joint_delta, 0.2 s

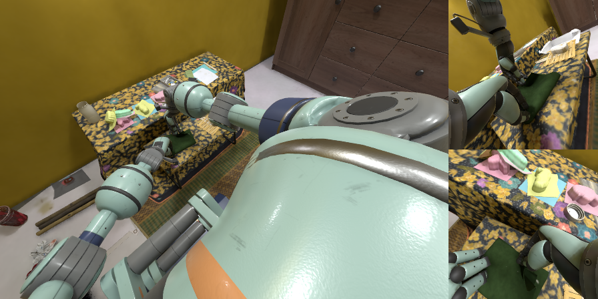R joints 53 17 -38 31 49 -66 8, 642 -260 37, -44 20 -87, 89 -3 -46, 0, tips 12 48 122, 21 44 123, 4 54 129, -12 47 122. L joints 44 -7 -73 48 12 -26 35, 580 -184 23, 20 -17 -97, -74 62 -26, 5, tips 16 -38 124, 21 -57 125, 4 -58 125, -12 -58 122. Torso joints 15. Camera 93 -47 677, 39 -41 -82, -71 -71 1

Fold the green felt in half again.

R501499500496500501498500t503490501i500513502m500507497r500512500 L499498499491499505499504t497504501m500500501r500500500
